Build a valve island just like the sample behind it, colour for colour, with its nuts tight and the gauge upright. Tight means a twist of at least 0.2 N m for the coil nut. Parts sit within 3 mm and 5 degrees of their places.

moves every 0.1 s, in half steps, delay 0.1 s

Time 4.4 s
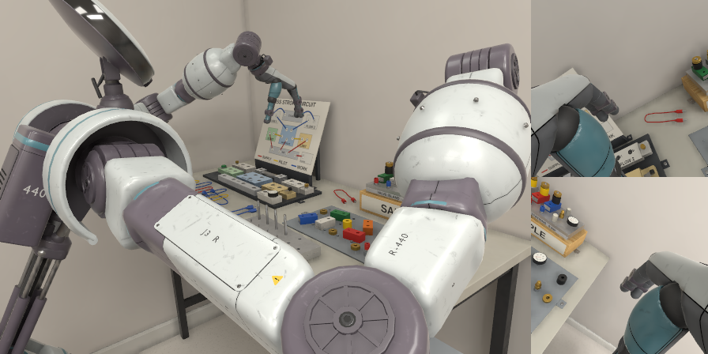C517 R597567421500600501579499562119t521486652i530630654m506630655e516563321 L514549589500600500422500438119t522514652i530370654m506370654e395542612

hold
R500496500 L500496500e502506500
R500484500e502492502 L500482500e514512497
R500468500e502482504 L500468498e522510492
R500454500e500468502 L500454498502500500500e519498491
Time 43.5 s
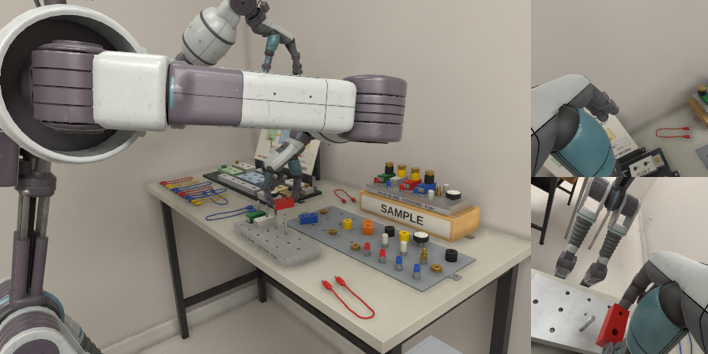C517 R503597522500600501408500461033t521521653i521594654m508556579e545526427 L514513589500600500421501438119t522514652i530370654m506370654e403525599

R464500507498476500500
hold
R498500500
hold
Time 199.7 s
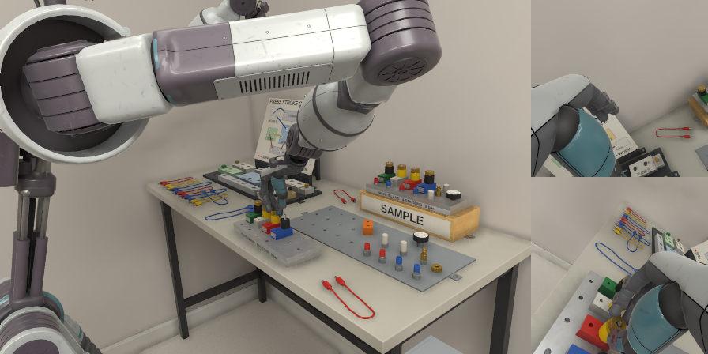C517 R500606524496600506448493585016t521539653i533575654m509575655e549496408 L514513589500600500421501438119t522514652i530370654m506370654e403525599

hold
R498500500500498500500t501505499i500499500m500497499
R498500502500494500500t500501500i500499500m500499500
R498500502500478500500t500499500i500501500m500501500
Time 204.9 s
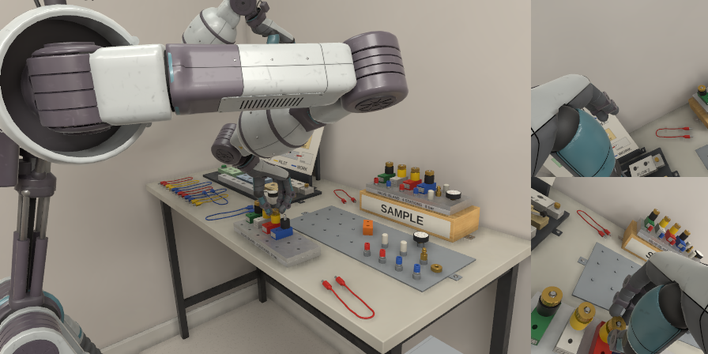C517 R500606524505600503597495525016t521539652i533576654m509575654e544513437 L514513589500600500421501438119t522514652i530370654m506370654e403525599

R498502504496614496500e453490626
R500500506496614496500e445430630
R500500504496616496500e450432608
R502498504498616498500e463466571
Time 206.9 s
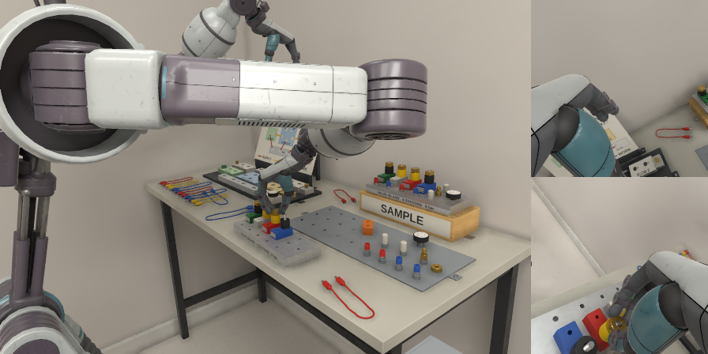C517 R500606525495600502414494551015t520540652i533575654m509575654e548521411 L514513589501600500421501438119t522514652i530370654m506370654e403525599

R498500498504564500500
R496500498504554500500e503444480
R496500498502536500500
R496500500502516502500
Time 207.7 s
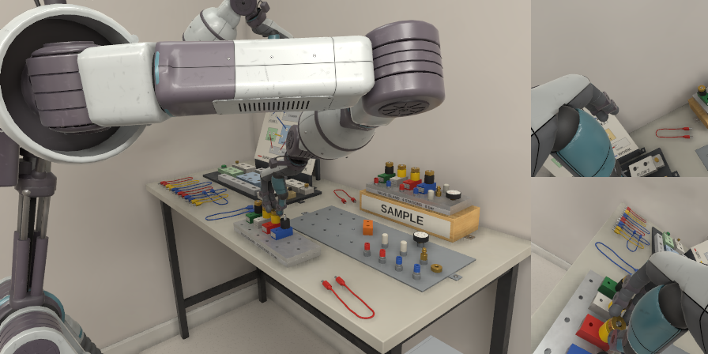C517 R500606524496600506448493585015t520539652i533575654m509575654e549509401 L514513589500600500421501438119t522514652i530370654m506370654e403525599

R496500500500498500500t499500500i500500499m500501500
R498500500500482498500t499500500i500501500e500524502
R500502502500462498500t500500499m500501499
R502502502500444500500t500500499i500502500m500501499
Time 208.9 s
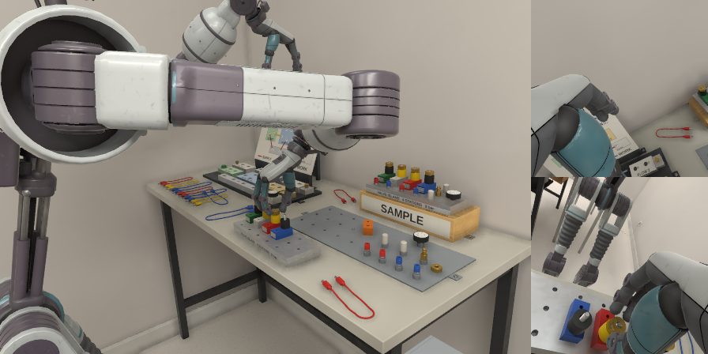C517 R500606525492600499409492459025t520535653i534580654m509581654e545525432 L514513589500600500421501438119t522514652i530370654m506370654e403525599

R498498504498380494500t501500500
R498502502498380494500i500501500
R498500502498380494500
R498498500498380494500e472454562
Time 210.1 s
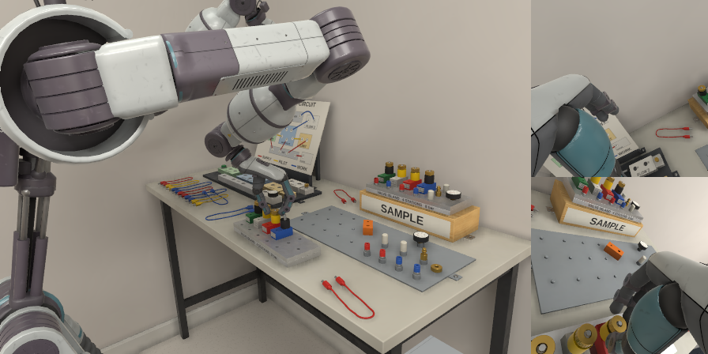C517 R500606525507600498599493491026t521535653i534581655m509581654e535498459 L514513589501600500421501438119t522514652i530370654m506370654e403525599

R502498498502382502500
R502498498502380502500e530438390
R500498498504382502500
R500496496504392504500e526468380
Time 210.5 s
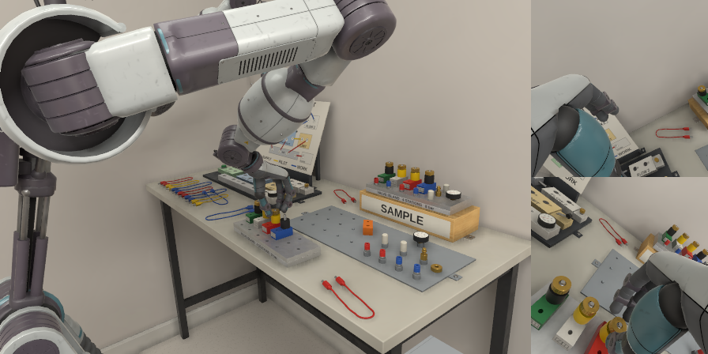C517 R500606525506600504564493576026t521535653i534581655m509581654e542483436 L514513589501600500421501438119t522514652i530370654m506370654e403525599

R500498494502402504500e529508374
R504498496502412504500e524528388
R506500498502424504500e515518423
R504498502502452504500
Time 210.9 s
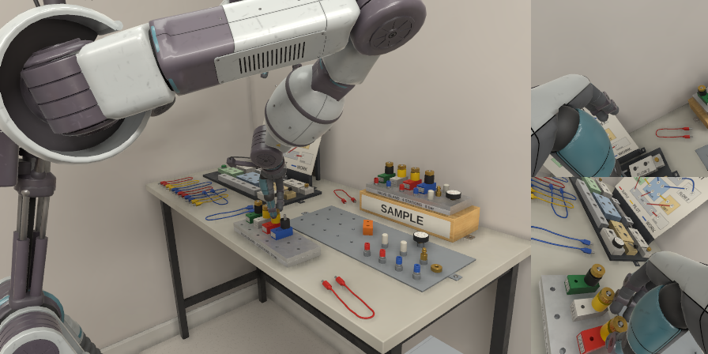C517 R500606524502600506505494600026t521535653i534581655m509581654e546485417 L514513588501600500421501438119t522514652i530370654m506370654e403525599

hold
hold
R498500500502500502500
hold
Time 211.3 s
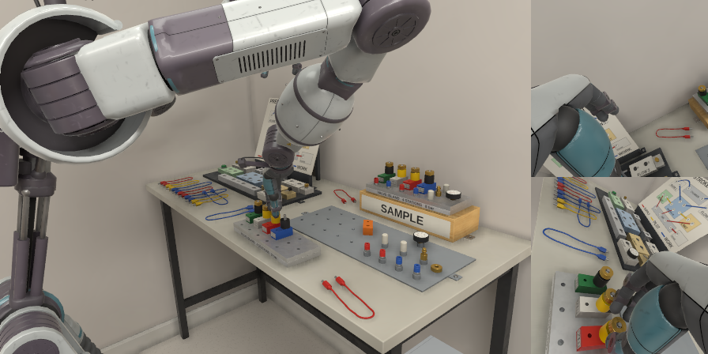C517 R500606525500600506498494600026t521535653i534581655m509581654e546484416 L513513589501600500421501438119t522514652i530370654m506370654e403525599

hold
hold
Rt500501500i500498500m500499500e502508494
R500500500500504500500t500505500i500495500m500496500e505520486
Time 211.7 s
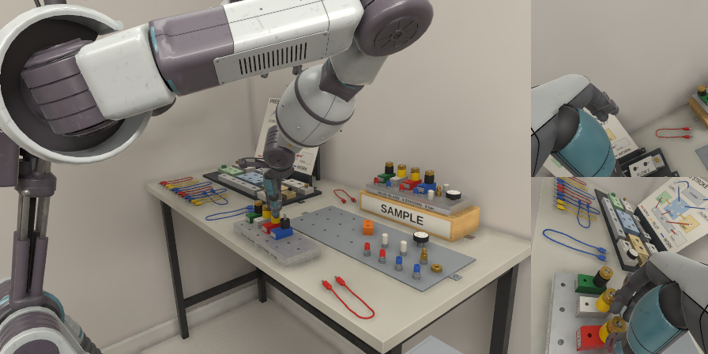C517 R500606525500600507497493600026t521535653i534581655m509581654e547485415 L514513589500600500421501438119t522514652i530370654m506370654e403525599

R500500500500520500500i500495500e510554471
R500500500500540500500t500499500i500495500m500496500e513586463
R500500500500564500500t500499500i500495500m500496500
R498502500500582500500t501502499i500499499m500501500
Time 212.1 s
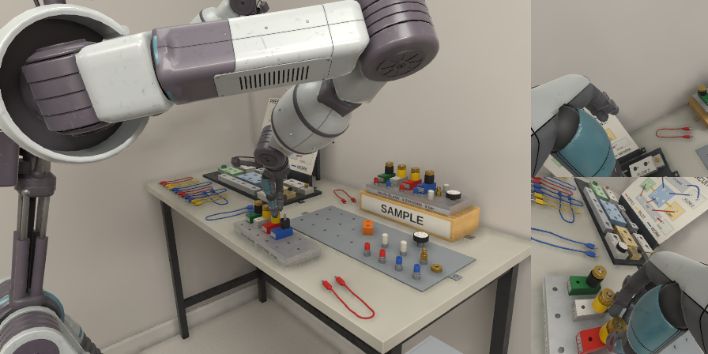C517 R500606525501600506525494597020t521536653i534575655m509576654e549500409 L514513588501600500421501438119t522514652i530370654m506370654e403525599

R498502502500594498500t501510498i499497499m500498499e496570562
R498500502500598496500t502518495i498493497m500494497e489544599
R496500502500600496500t502524493i498489496m500490496
R498500504500606496500t503522493e473554622
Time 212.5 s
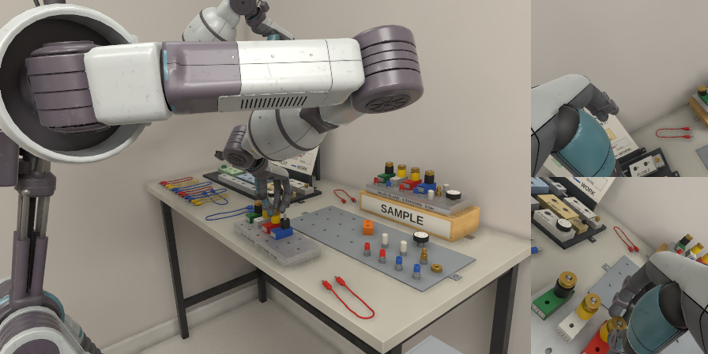C517 R500606524504600505576494565015t521540653i533575654m509575654e548509420 L514513589500600500421501438119t522514652i530370654m506370654e403525599

R498500504498612496500t503522493i499489496e465542629
R498500504496614496500e456494641
R500502504496614496500e452448640
R500500504496614496500e449426626
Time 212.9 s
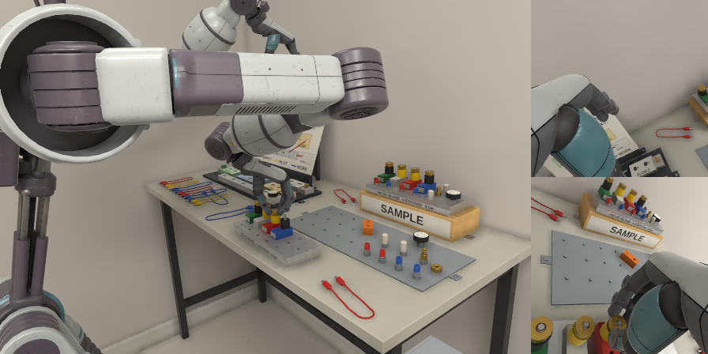C517 R500606525505600501599495490013t521541653i535574654m509575654e542516444 L514513589500600500421501438119t522514652i530370654m506370654e403525599

R502500502496614498500e456458591
R502500502496614498500e468482560
R504500502498614500500e480508533
R504500500498614500500
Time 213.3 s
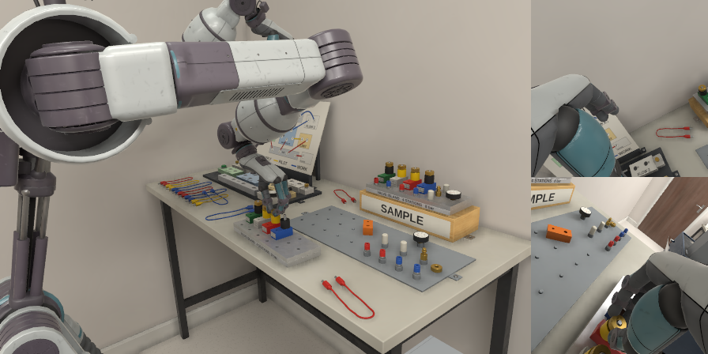C517 R500606525504600495560494420013t520541653i535574654m509575654e533507463 L514513589500600500421500438119t522514652i530370654m506370654e403525599

R502500500498612500500
R502502500498610500500t504521493m499491496e518558465
R502500498498608500500
R504500498500610502500
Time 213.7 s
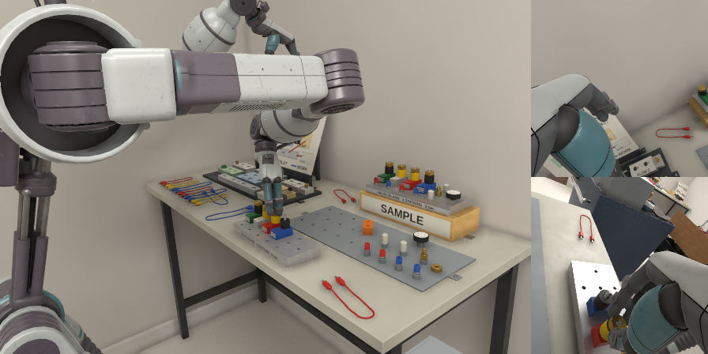C517 R500606525499600493473493404013t521541653i535574654m509574653e536518458 L514513589500600500421500438119t522514652i530370654m506370654e403525599

R502500496500612502500
R502500496500614502500
R502500496502614502500e534514391
R500500496502612502500
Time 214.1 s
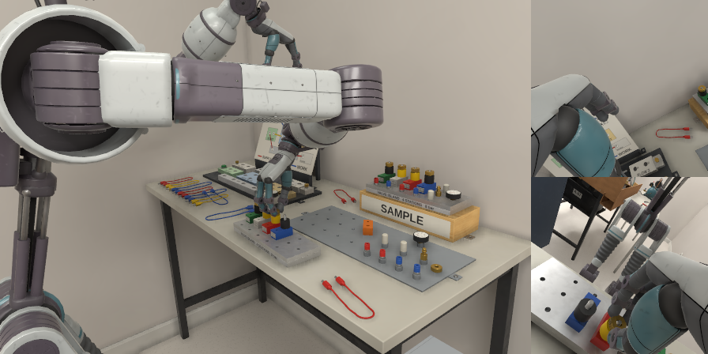C517 R500606525495600496411494455013t520541653i535574654m509574653e543523439 L514513589500600500421501438119t522514652i530370654m506370654e403525599

R500500496502610502500
R498500496504602502500t506522493
R498500496504594502500
R498500498504586502500
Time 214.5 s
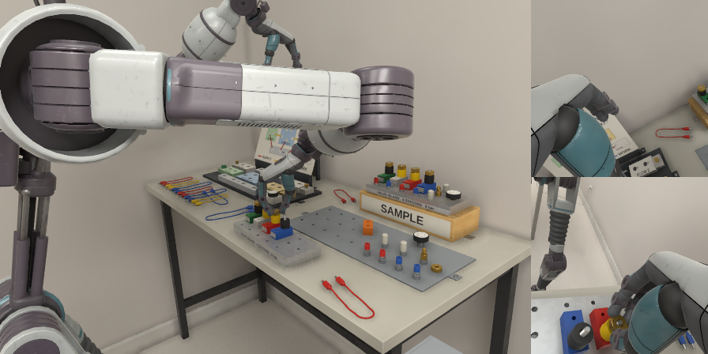C517 R500606525494600500402494520012t517541652i535573654m508575653e547523421 L514513589501600500421501438119t522514652i530370654m506370654e403525599

R496500500504580502500t511521493i497490497e508470421
R496502500504574500500
R496502498502568500500
R494502496502558500500t514521493i496487496m500494498
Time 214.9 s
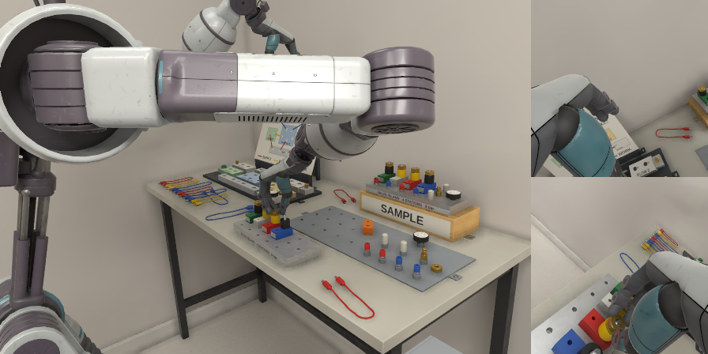C517 R501607525496600503428494569011t516542652i535575654m508572652e549517406 L514513589501600500421501438119t522514652i530370654m506370654e403525599

R494500498504550500500
R496500500504532500500
hold
R494500500502502500500
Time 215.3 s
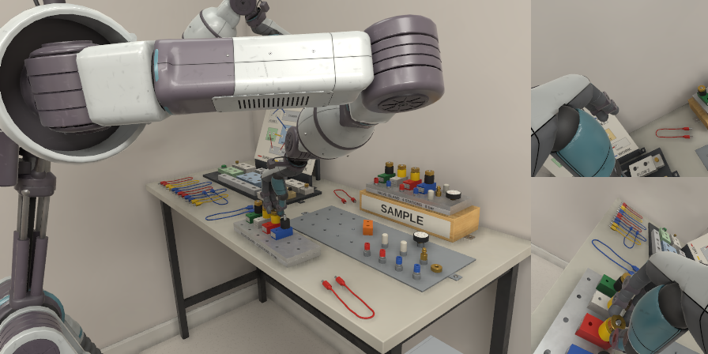C517 R501607525497600506452493588013t518541652i534575655m509572653e549507402 L514513589500600500421501438119t522514652i530370654m506370654e403525599

hold
Rt511520494i498488496m499496498
Rt505509498i499494498m500498499
Rt500499500i500501500m501500500
Rm500501500
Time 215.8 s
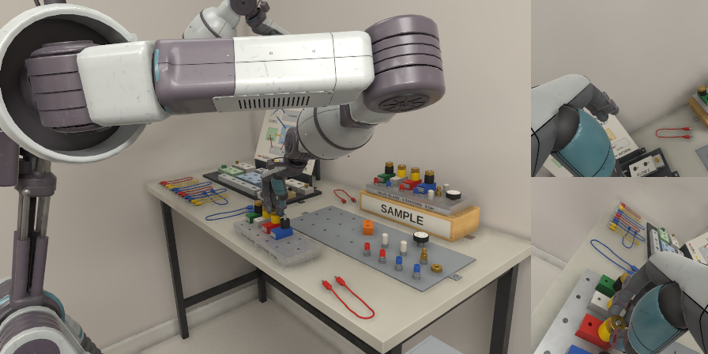C517 R500607525496600506452493588014t517539653i534576655m509572653e549507402 L514513589500600500421501438119t522514652i530370654m506370654e403525599

Rt501500500i500501500m500501500
R496500498t502500500i500501500m500501500
Rt502500500i500502500m500502500
Rt503497500i500506500m500506500
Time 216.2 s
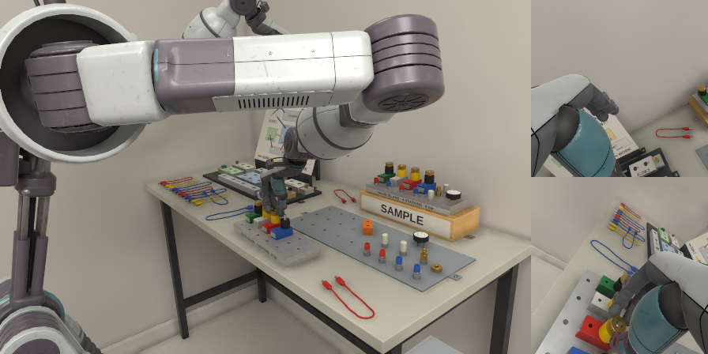C517 R500607525496600506453493588018t517537653i534577655m509574653e549507402 L514513589500600500421501438119t522514652i530370654m506370654e403525599

Rt504496500i500505500m500508501
Rt504496500m500507501
Rt502499500m500503501
hold
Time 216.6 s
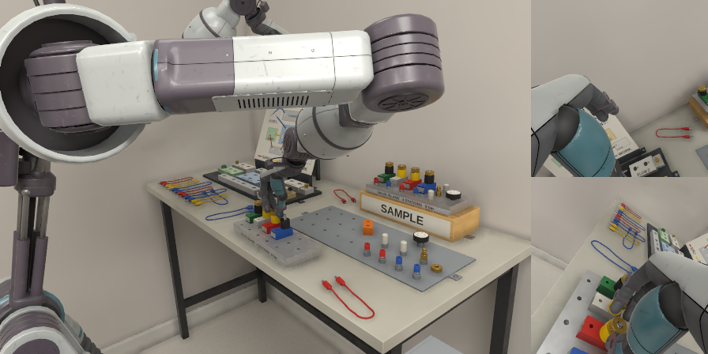C517 R500607525497600506452493588029t521533653i534582655m509582654e549507402 L514513589501600500421501438119t522514652i530370654m506370654e403525599

R500498500t500501500
R500490500
R500478500
R506468498500496500500e499482492
R512462493500488500500
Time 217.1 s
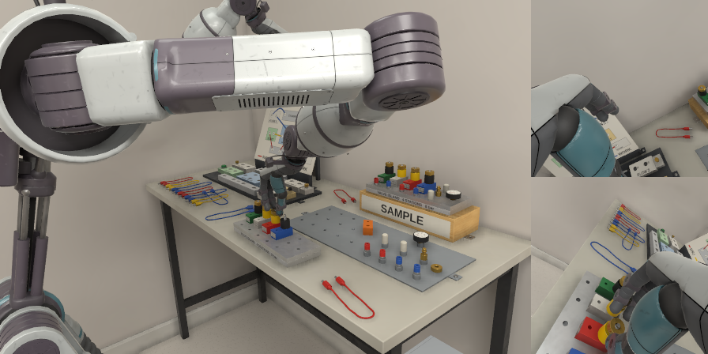C517 R500604525497600506452493588028t521534653i534582655m509582654e549506401 L514513589500600500421501438119t522514652i530370654m506370654e403525599

R523472486498474500500e500522476
R534490477498462500500e500550474
R542502473498454500500
R550500470498444500500
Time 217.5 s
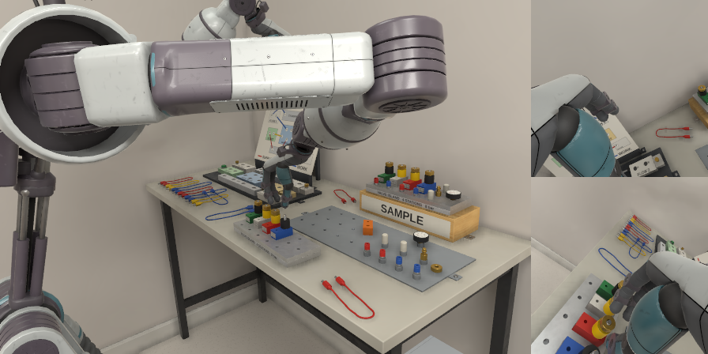C517 R505599521496600505435494575028t521534653i534582655m509582654e549512396 L513513589500600500421501438119t522514652i530370654m506370654e403525599

R558500464498432500500
R565502457498422500500
R575502453498410500500
R585500450496402500500
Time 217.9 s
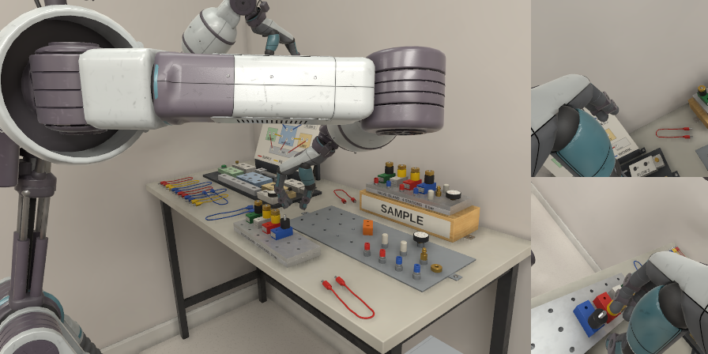C517 R518599513494600504406494533028t521534653i534582655m509582654e549518400 L514513589501600500421501438119t522514652i530370654m506370654e403525599

R586502446496398498500e499492574
R586502446496398496500e497482572
R586500446496396496500e496480562
R586500444496396496500e498476552
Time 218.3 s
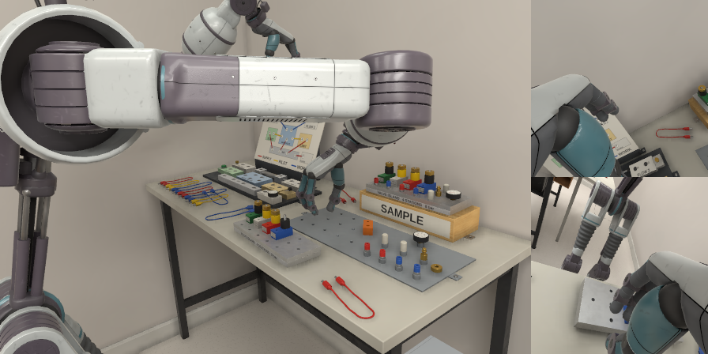C517 R534599503494600501405494469028t521534653i534582655m509582654e549517409 L514513589500600500421501438119t522514652i530370654m506370654e403525599

R586500444496398494500e499442544
R586498446498398494500e498414532
R588498444498396494500e499416512
R586500440498396494500e501438484
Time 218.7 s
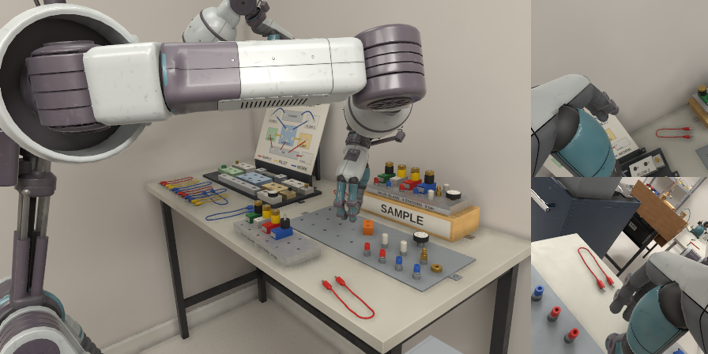C517 R552599491496600498451496413028t521534653i534582655m509582654e548506417 L514513589501600500421501438119t522514652i530370654m506370654e403524599

R586502440498396494500e501456458
R588504442500396496500e501472430
R588522440500398496500e502488412
R586544440500398496500e499502400
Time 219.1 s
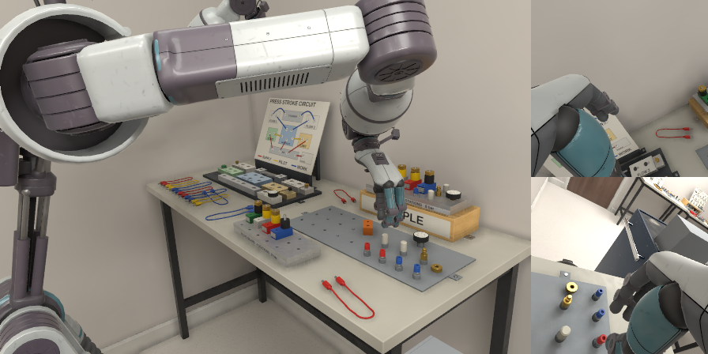C517 R571599479499600497525497403028t521534653i534582655m509582654e549496408 L514512589501600500421501438119t522514652i530370654m506370654e403524599

R582560444502400498500e495534378
R581560448502406498500e487544371
R559558454502428496500e487546397
R540532471504452496500e484534419
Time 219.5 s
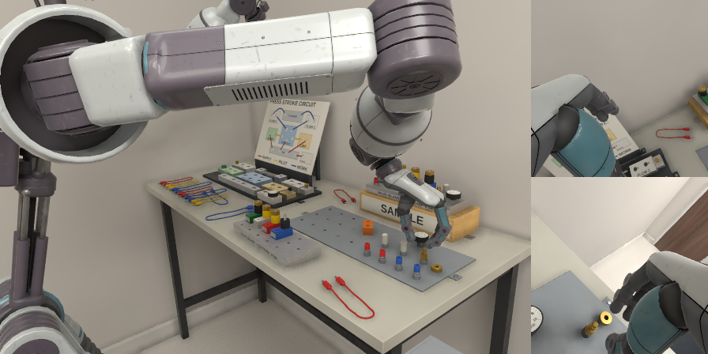C517 R590612466501600496586497449028t521534653i534582655m509582654e547503381 L514513589500600500421500438119t522514652i530370654m506370654e403525599

R517518487504474496500e491526453
R508506497
hold
hold
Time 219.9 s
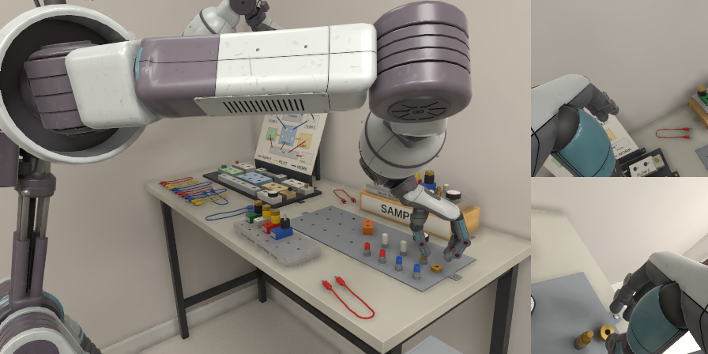C517 R594615463503600498593497463028t521534653i534582655m509582654e546506375 L514513589500600500421501438119t522514652i530370654m506370654e403525599

hold
hold
hold
R500500500
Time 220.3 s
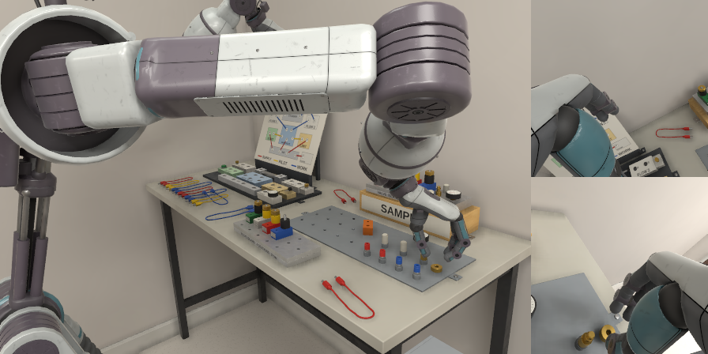C517 R594615463504600499593496463028t521534653i534582655m509582654e546506375 L514513589501600500421501438119t522514652i530370654m506370654e403525599

hold
R500508500
R500514500
R500522498
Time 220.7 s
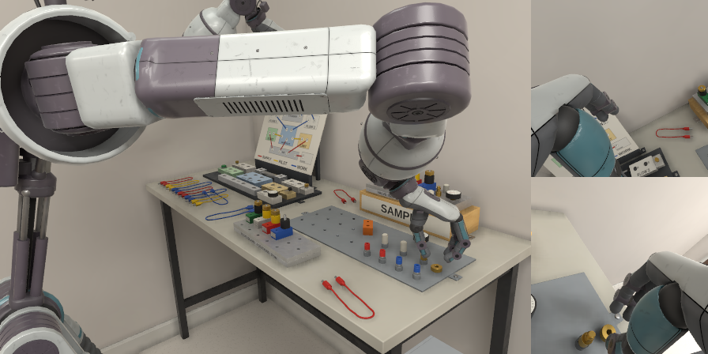C517 R594616463504600499593496463028t521534653i534582655m509582654e546507375 L514513589501600500421501438119t522514652i530370654m506370654e403525599

R500528500
R498528500
R498524500
R500516500
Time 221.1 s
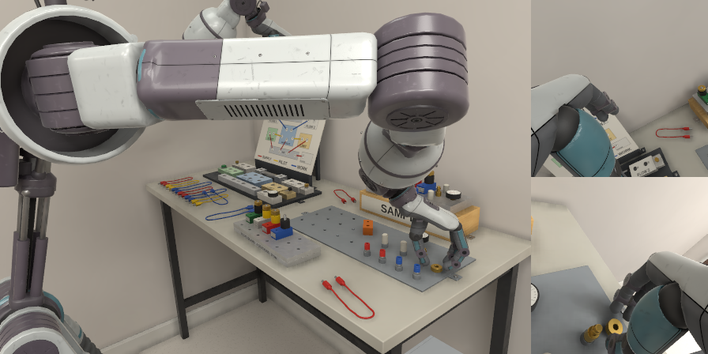C517 R594622463504600499593496463028t521534653i534582655m509582654e546509377 L514513589500600500421501438119t522514652i530370654m506370654e403525599

R500512498
R502506500
R500504500
R500506500
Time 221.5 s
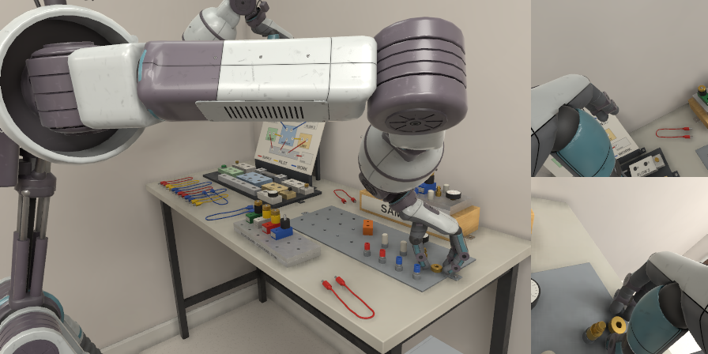C517 R594624463504600499593496463028t521534653i534582655m509582654e546510378 L514513589501600500421501438119t522514652i530370654m506370654e403525599

hold
Rt501500501
hold
Ri500497500m500499500
Rt501503500i500494500m500495500
Rt500505500i500494500
Rt500505500i500493500m500495500
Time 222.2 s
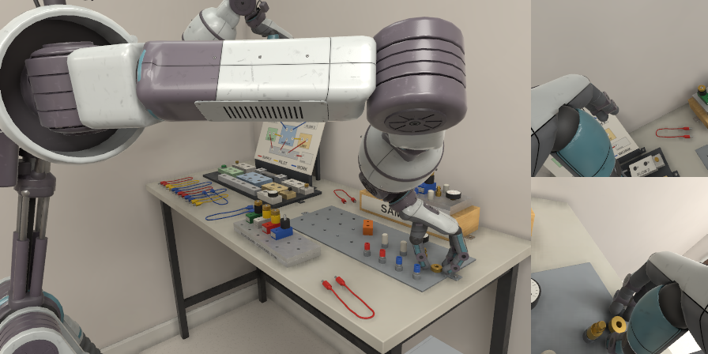C517 R594624464503600499593497463023t521535653i534578655m509579654e546510377 L513513589501600500421501438119t522514652i530370654m506370654e403525599

R502506498t500506500i500493500m500495500
Rt501507499i500493499m500495500
Rt501503499i500497499m500499500
Rt501506498i499497499m500499499
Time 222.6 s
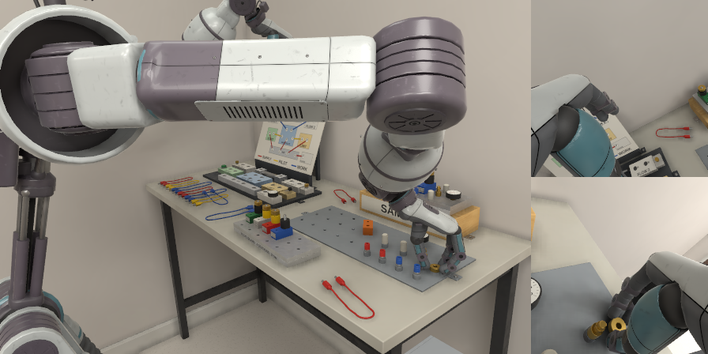C517 R594623464503600499593497463016t521537654i534572655m509575655e546510377 L513513589501600500421501438119t522514652i530370654m506370654e403525599

Rt501510497i499496498m500498498
Rt501513497i499495498m500497498
R502504498
R502490498
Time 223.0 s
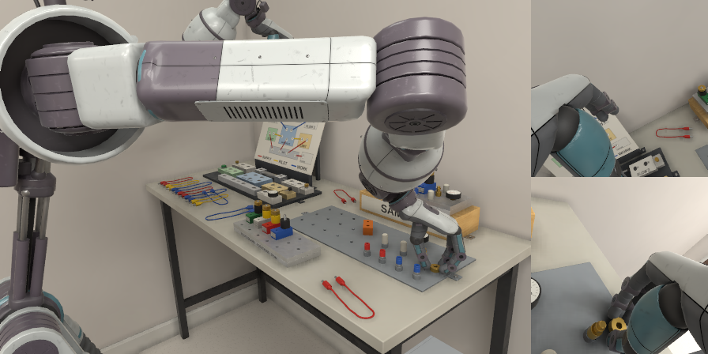C517 R594624464503600499593497463015t521538653i534572655m509575654e546511377 L513513589501600500421501438119t522514652i530370654m506370654e403525599

R500472500500498500500m500496499
R485440511500488500500t502510498
R463416521500476500500e492458471
R435408539500458500500
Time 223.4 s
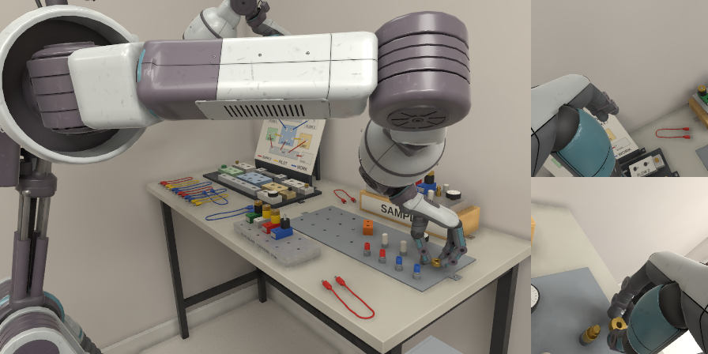C517 R593618464503600499594497466015t521539653i534573655m509576654e546508374 L514513589500600500421501438119t522514652i530370654m506370654e403525599

R411418550498442500500
R396446560498432502500
R392474564500428502500e492484478
R390494566500426502500e495492490
